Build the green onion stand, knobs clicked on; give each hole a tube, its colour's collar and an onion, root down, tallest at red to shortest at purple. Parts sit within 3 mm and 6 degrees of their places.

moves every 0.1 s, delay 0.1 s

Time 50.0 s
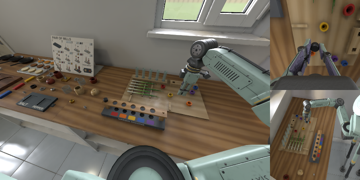C545 R568598339501600501524499597022e593554252

R463483463e498489479
R463484463e497489480
R463485463e497490481
R463486462e496490483
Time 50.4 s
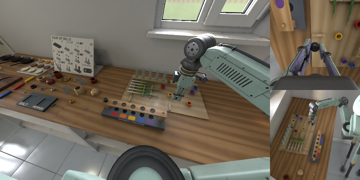C545 R553591323501600501524499597022e592549243

R465491464e496491485
R469497468e497494487
R480500480
R492500493
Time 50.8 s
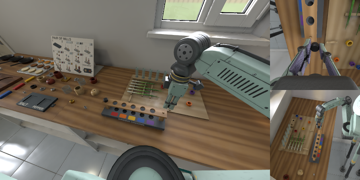C545 R539588309501600501524499597022e591547237

hold
hold
R500508500
R500517501
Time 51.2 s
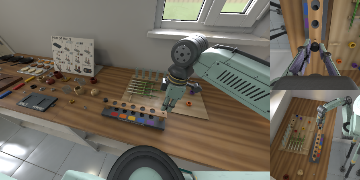C545 R538589309500600500524500597022e591547238

R500521501
R500518501e502506499
R500512500
R500506500
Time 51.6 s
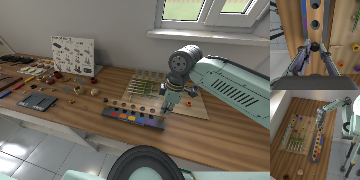C545 R538596309500600500524500597022e592550238

R500504500
R500504500
R500503500
hold
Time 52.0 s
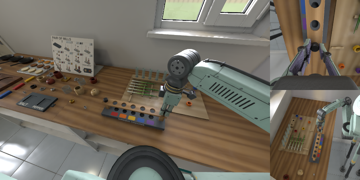C545 R538598309500600500524500597022e592551238

hold
hold
R500506500
R500511500
R500513500
